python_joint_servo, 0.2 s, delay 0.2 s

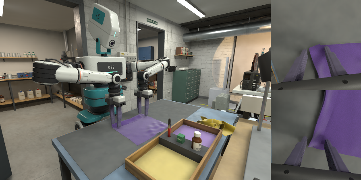R joints 93 36 -101 128 -94 81 1, 324 -111 26, 0 0 -100, 100 0 0, 48. L joints 100 36 -109 127 88 -75 0, 331 119 24, 1 0 -100, 100 0 1, 47. Torso joints 358. Base. Camera 892 -532 364, -68 70 -20, 72 70 -1
right.servo_j([1.625, 0.634, -1.766, 2.229, -1.637, 1.411, 0.025])
right.gripper.move(0.048)
left.servo_j([1.747, 0.632, -1.902, 2.219, 1.543, -1.303, -0.007])
left.gripper.move(0.047)
torso.move(0.358)
base.move(0.000, 0.000, 0.000)

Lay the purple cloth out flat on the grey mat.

right.servo_j([1.628, 0.634, -1.763, 2.243, -1.634, 1.414, 0.039])
left.servo_j([1.749, 0.631, -1.899, 2.233, 1.543, -1.305, 0.007])
left.gripper.move(0.048)
